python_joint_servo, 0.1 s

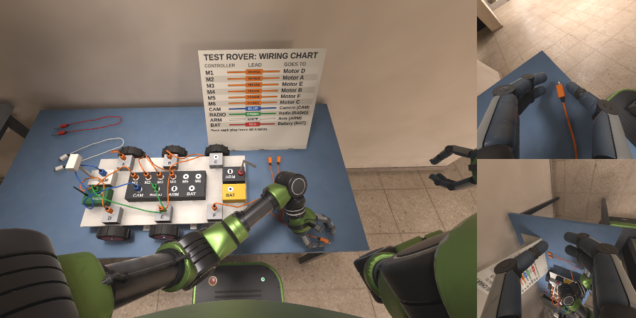R joints 70 15 119 66 -100 143, 375 -558 1086, 41 19 -89, -91 -4 -42, 24, tips 0 -22 145, 12 20 147, -12 20 146. L joints -53 16 73 47 -106 -6, 248 -293 858, -33 -75 -58, -74 58 -33, 30, tips 0 24 146, 12 -23 147, -12 -24 147. Torso joints 658. Base. Head -1 60. Camera 99 -5 1647, 50 -1 -87, -3 -100 0
right.servo_j([1.221, 0.254, 2.081, 1.155, -1.753, 2.497])
right.gripper.move(0.024)
right.move_thumb(0.000, -0.022, 0.145)
right.move_index(0.012, 0.020, 0.147)
right.move_middle(-0.012, 0.020, 0.146)
left.servo_j([-0.921, 0.288, 1.273, 0.820, -1.848, -0.111])
left.gripper.move(0.030)
left.move_thumb(0.000, 0.024, 0.146)
left.move_index(0.012, -0.023, 0.147)
left.move_middle(-0.012, -0.024, 0.147)
torso.move(0.658)
base.move(0.000, 0.000, 0.000)
head.move(-0.026, 1.047)

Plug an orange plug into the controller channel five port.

right.move_thumb(0.000, -0.021, 0.145)
left.servo_j([-0.923, 0.296, 1.192, 0.802, -1.795, -0.175])
left.gripper.move(0.016)
left.move_thumb(0.000, 0.011, 0.141)
left.move_index(0.012, -0.013, 0.144)
left.move_middle(-0.012, -0.014, 0.144)
